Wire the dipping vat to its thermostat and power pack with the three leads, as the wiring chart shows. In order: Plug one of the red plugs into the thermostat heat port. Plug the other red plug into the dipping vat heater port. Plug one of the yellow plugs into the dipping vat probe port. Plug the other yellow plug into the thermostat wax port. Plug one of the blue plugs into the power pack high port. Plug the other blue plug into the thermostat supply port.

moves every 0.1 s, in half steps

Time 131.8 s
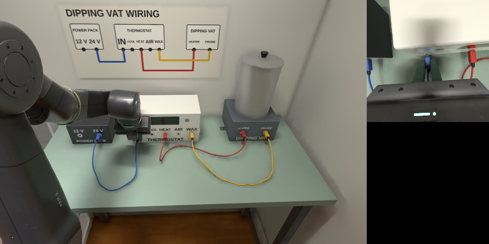C538 R460639401498591542600500505012e442528307

R500502509
R500502509
R500502512
hold
R500502512
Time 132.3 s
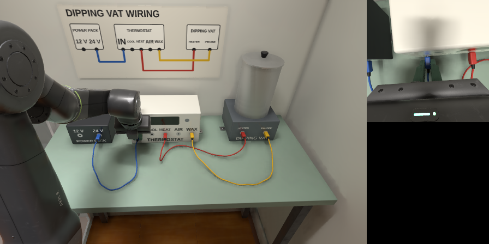C538 R460639402498591541600500505012e442528308

R500500512
R498500513
R498500513
R499500514
R500502516
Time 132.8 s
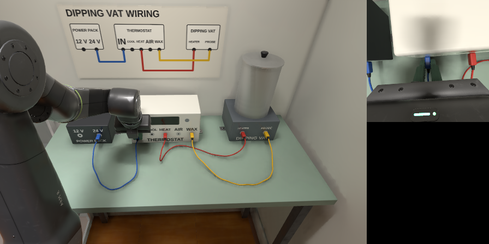C538 R460639403498591541600500505012e442529308

R499500503
hold
hold
R499500503500500500500
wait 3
R501500502
R500500500503500501500
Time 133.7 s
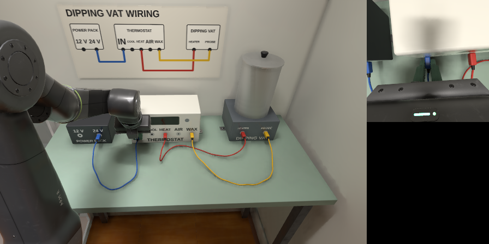C538 R460639403498591541600500505012e442529308

hold
R500500500500500500500
hold
R499500498
hold
R498500497
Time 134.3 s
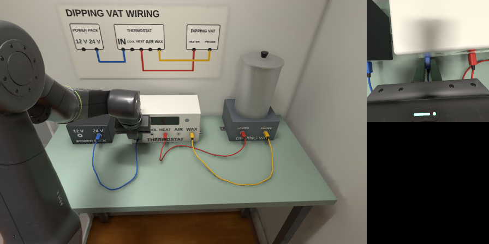C538 R460639403498591542600500505012e442528307

hold
R500500496
hold
hold
R500502496
hold
hold
hold
R501502493
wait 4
R500502496
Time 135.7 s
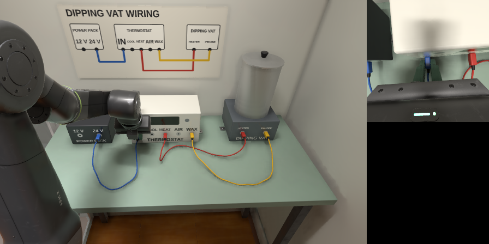C538 R460639403498590543600500505012e442528307

R502502499498500501516
hold
R500502500
hold
hold
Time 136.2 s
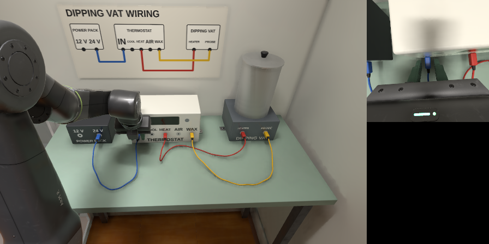C538 R460639403497591542600501505028e442529308

hold
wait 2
R503490494
R502480487
R502468483
R502460478500500500513
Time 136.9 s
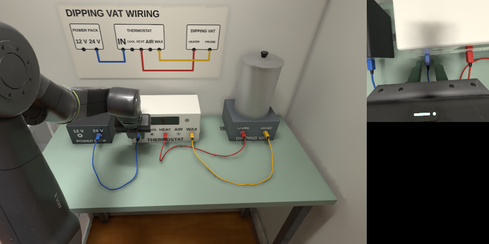C538 R460635401497591542600501505028e442528304

R505454472
R508454466502500499535
R512456461504500500500
R516458459505500502540
R516458459505500502540
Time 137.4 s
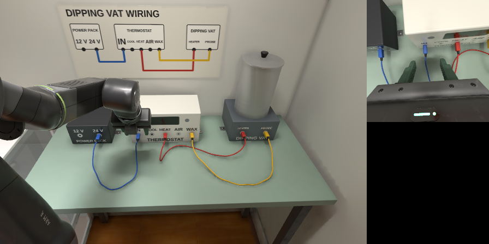C538 R462624393497589545600500505055e442526287

R514460460506500499535
R514464464506500499500
R515468469504500500509
R510476476503500501500
R506482483
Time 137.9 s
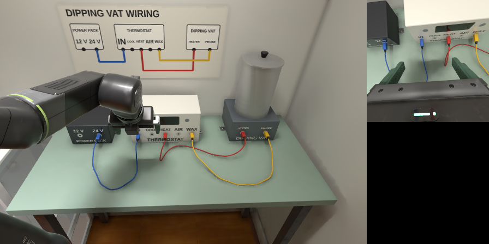C538 R466615383497587549600500505110e440526273

R504490491
hold
hold
hold
hold
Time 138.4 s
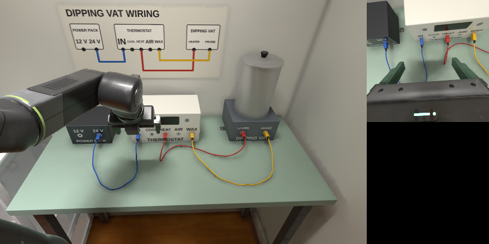C538 R466613381497587549600500505110e440526271

hold
hold
hold
hold
hold
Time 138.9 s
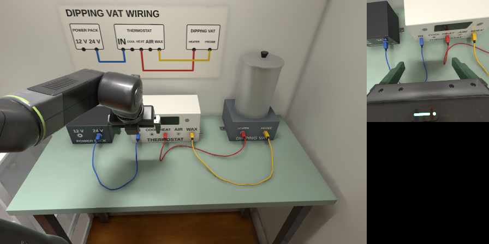C538 R466613381497587549600500505110e440526272

done
